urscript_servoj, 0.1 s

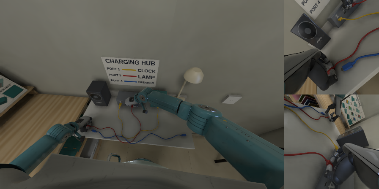R joints 59 -4 -84 53 66 -37 -43, 488 125 35, 30 -2 -95, -1 100 -2, 5, tips 19 32 107, 19 58 110, 6 45 63. L joints -29 41 3 113 19 -42 21, 314 393 -5, 1 7 -100, -100 -1 -1, 0, tips 17 -36 105, 19 -56 106, 7 -45 63. Torso joints 400. Base. Camera 114 8 632, 63 7 -77, 11 -99 0
servoj([1.0211, -0.0663, -1.4637, 0.9267, 1.1507, -0.6510, -0.7433]) # right
rq_move(241) # right
set_thumb([0.019, 0.032, 0.107]) # right
set_index([0.019, 0.058, 0.110]) # right
set_middle([0.006, 0.045, 0.063]) # right
servoj([-0.5042, 0.7117, 0.0483, 1.9739, 0.3348, -0.7383, 0.3742]) # left
rq_move(255) # left
set_thumb([0.017, -0.036, 0.105]) # left
set_index([0.019, -0.056, 0.106]) # left
set_middle([0.007, -0.045, 0.063]) # left
set_torso([0.400])
set_base([0.000, 0.000, 0.0000])

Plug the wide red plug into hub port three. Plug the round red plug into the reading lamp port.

servoj([1.0056, -0.0523, -1.4408, 0.9134, 1.1957, -0.6103, -0.8030]) # right
rq_move(255) # right
set_thumb([0.017, 0.046, 0.098]) # right
set_index([0.021, 0.040, 0.098]) # right
servoj([-0.4973, 0.7100, 0.0400, 1.9592, 0.3346, -0.7386, 0.3710]) # left
rq_move(254) # left
set_thumb([0.018, -0.039, 0.104]) # left
set_index([0.019, -0.052, 0.105]) # left
set_middle([0.007, -0.044, 0.064]) # left
set_base([0.000, 0.000, -0.0005])
